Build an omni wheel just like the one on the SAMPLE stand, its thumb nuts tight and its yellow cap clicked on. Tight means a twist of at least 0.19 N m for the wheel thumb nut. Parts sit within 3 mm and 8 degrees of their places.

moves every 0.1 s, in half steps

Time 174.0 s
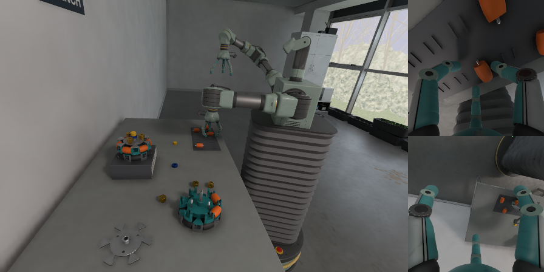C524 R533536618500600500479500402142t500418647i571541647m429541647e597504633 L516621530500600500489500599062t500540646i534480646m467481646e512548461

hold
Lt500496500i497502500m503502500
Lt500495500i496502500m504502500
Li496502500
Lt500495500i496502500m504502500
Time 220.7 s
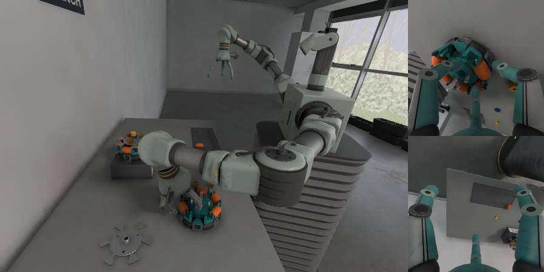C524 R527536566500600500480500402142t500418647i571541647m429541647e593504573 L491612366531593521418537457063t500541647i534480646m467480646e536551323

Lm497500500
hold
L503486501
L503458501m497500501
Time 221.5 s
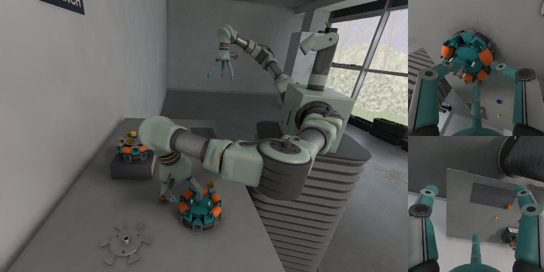C524 R527536566500600500480500402142t500418647i571541647m429541647e593504573 L491601368530593520416536460063t500540647i534480646m465480647e536547323

L511454617509550518500
L514466642510562522500
L515476652511566523500
L516484654511568523500
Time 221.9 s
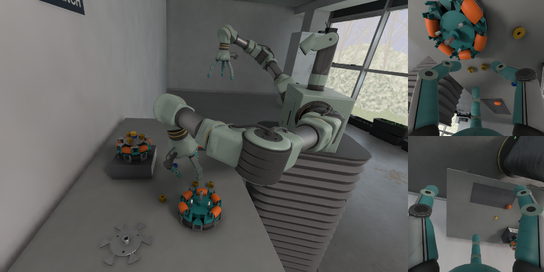C524 R527536566500600500480500402142t500418647i571541647m429541647e593504573 L492595390525595516404527492063t500540647i534480646m466480647e528544331

L517492653510568522500
L517498653508570523500
L516504654508570521500
L516508654505570520500
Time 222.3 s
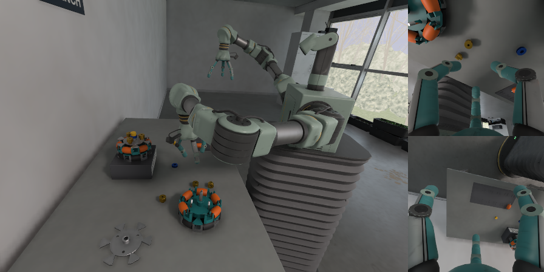C524 R527536566500600500480500402142t500418647i571541647m429541647e593504573 L495594417518598511407513533063t500540647i534480646m466480647e516543347

L516512654504570518500
L516516652504570518500
L516520652504570518500
L516524650501570517500
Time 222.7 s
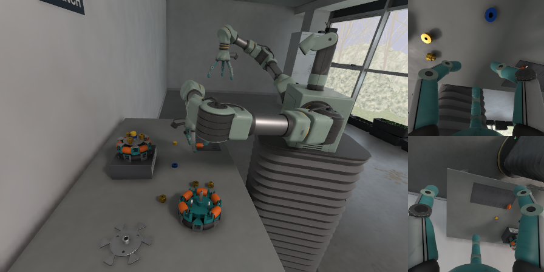C524 R527537566500600500480500402142t500418647i571541647m429541647e593504573 L497597443512599507428504569063t500540647i534480646m466480647e507542371

L515530648501570515500
L514536646499568516500
L514544642498566514500
L514552633498562514500
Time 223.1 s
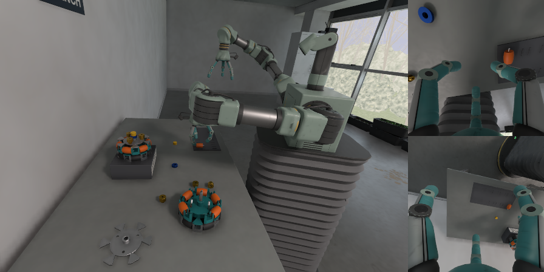C524 R527537566500600500480500402142t500418647i571541647m429541647e593504574 L499603466506600503457500590063t500540647i534480646m466480647e505542398

L511550612498552510500
L508544582499540507500
L506532550498526505500
L504516522
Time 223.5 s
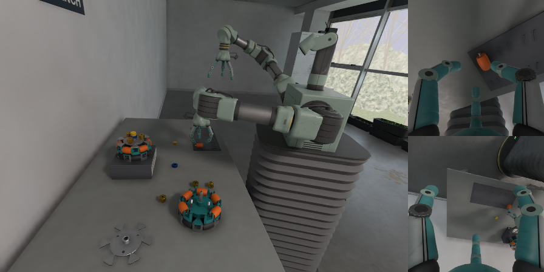C524 R527537567500600500480500402142t500418647i571541647m429541647e593504573 L500612486501600499488501599063t500540647i534480646m466480647e508545416

hold
hold
hold
hold
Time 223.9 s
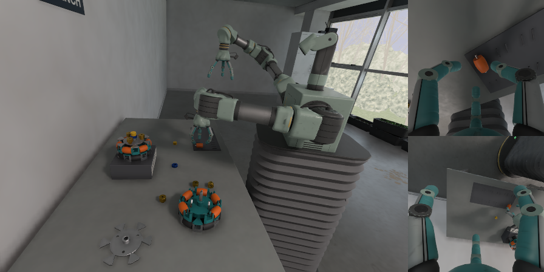C524 R527536566500600500480500402142t500418647i571541647m429541647e593504573 L500613487500600499490501599063t500540647i534480646m466480647e508545417

hold
hold
L502498495
hold
hold
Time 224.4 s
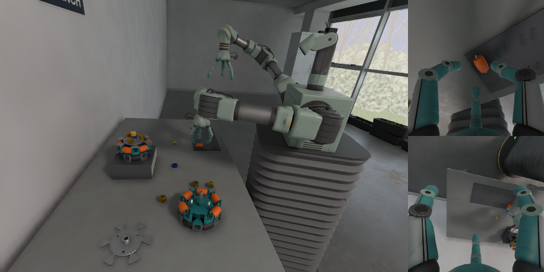C524 R527537566500600500480500402142t500418647i571541647m429541647e593504573 L500613487500600499490501599063t500540647i534480646m466480647e508545417

hold
hold
L503514496502500499500
L503530496
L503542496
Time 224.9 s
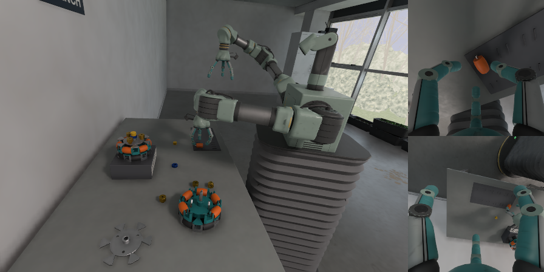C524 R528537566500600500480500402142t500418647i571541647m429541647e593504573 L500615487500600500490500599063t500540647i534480646m466480647e508547417

L501540497
L502526499501500502500
hold
hold
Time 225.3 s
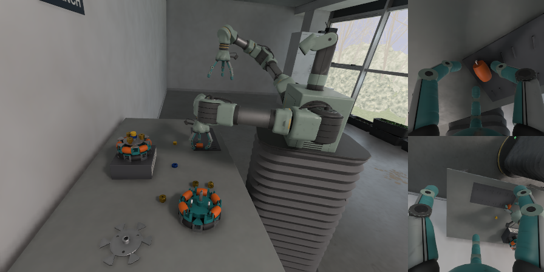C524 R527537566500600500480500402142t500418647i571541647m429541647e593504573 L500621487500600500490500599063t500540647i534480646m466480647e508551417

hold
Lt500495500i497502500m504502500
Lt500494500i496502500
Lt500494500i496502500m504502500
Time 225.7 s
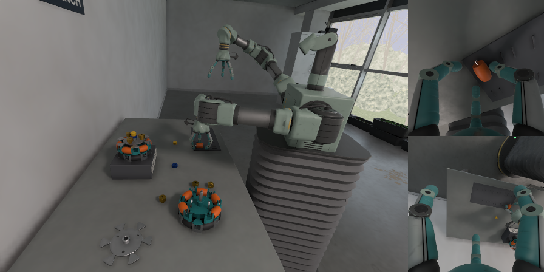C524 R528537566500600500480500402142t500418647i571541647m429541647e593504573 L500621487500600500490500599059t500537647i533481646m467481647e508551417

Lt500494500i496502500m504502500
Lt500499500i496502500m504502500
Li496502500m504502500
Li496502500m504503500
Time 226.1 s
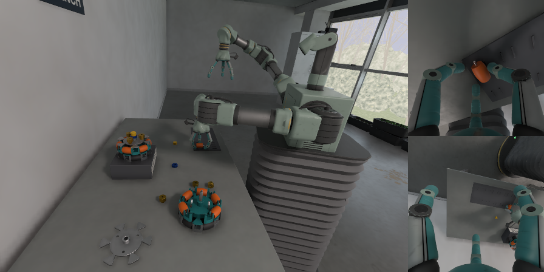C524 R527537566500600500480500402142t500418647i571541647m429541647e593504573 L500621487500600500490500599049t500533647i528484646m472484646e508551417

Li496503500m504503500
Li496503500m504503500
Li496503500m504502500
Li496502500m504502500
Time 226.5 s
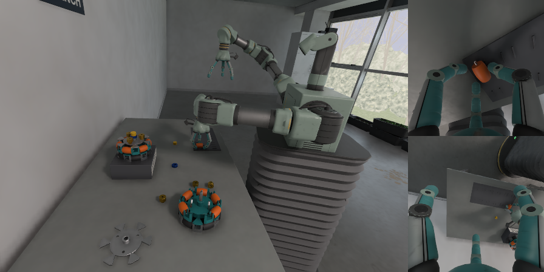C524 R527537566500600500480500402142t500418647i571541647m429541647e593504573 L500621487500600500490500599042t500534647i523487646m477487647e508551417

Li496502500m504502500
Li496502500m504502500
Li496502500m504502500
Li496502500m504502500
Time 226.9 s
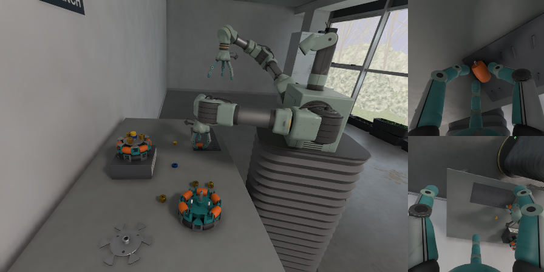C524 R527537566500600500480500402142t500418647i571541647m429541647e593504573 L500621487500600500490500599035t500534647i519489646m481489647e508551417

Li496502500m504502500
Li496502500m504503500
Li496503500m504503500
Li496503500m504503500
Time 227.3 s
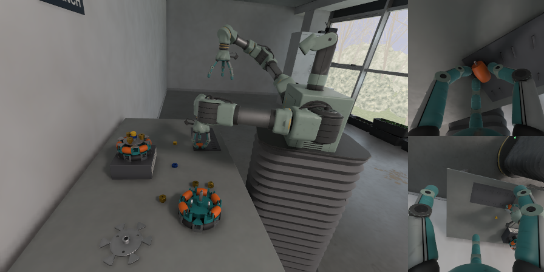C524 R527537566500600500480500402142t500418647i571541647m429541647e593504573 L500621487500600500490500599028t500533647i514491647m486492647e508551417

Li496503500m505502500
Li496502500m505502500
Lt500498499i499501499m502501499
Lt500493498i494503496m505503496
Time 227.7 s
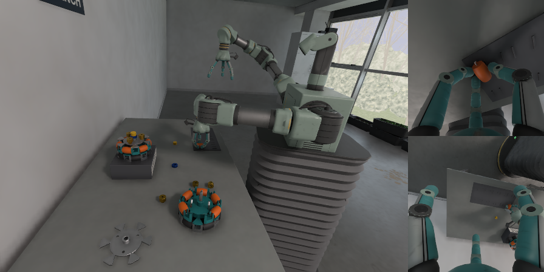C524 R527537566500600500480500402142t500418647i571541647m429541647e593504573 L500621487500600500490500599022t500534647i511494647m490494647e508551417

Lt500489497i490506494m509506494
Lt500487497i488507493m511507493
Lt500488496i492507494
Lt500488496i494507496m508507495
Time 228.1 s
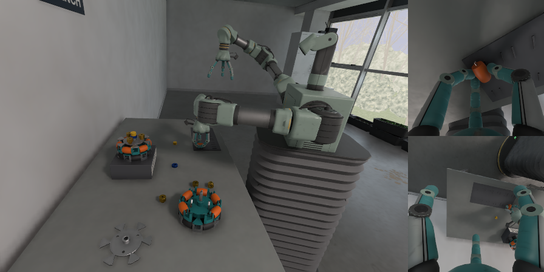C524 R527537566500600500480500402142t500418647i571541647m429541647e593504573 L500621487500600500490500599016t500531647i506494644m494495644e508551417

hold
Li494508496m507508495
hold
hold
L502474477
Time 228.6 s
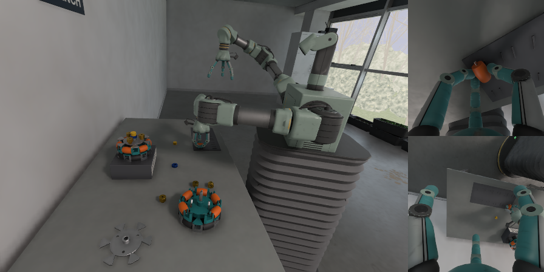C524 R527537566500600500480500402142t500418647i571541647m429541647e593504573 L500621487500600500490500599016t500531646i507494645m494495644e508551417

L503450454503502501500
L501428413504504503500
L502424382506506504500e482460373
L501428358507506506500
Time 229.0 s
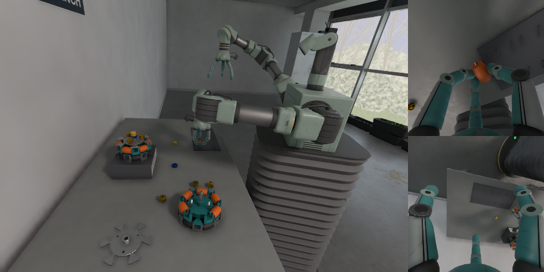C524 R527537567500600500480500402142t500418647i571541647m429541647e593504573 L500612475498600502492498600016t500531646i507494645m494495644e505544403

L503434348507506506500i495509495m506509495
L504440345505506506500
L504446345505508506500
L505452343505508506500
